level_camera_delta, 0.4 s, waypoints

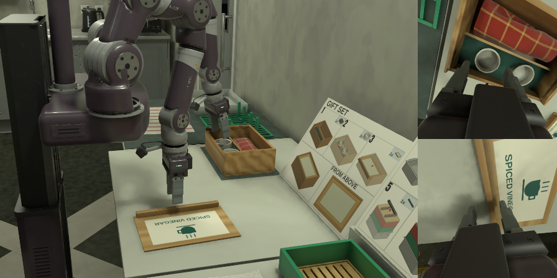R -81 580 1110, 0 100 0, 30 0 -95, 50. L 55 537 1527, 20 98 9, 45 -1 -89, 72. Base. Camera 1486, 1 35 94, 100 -2 0

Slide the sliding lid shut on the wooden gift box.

R500500499501500500500 L468450548490508522475 B500500500
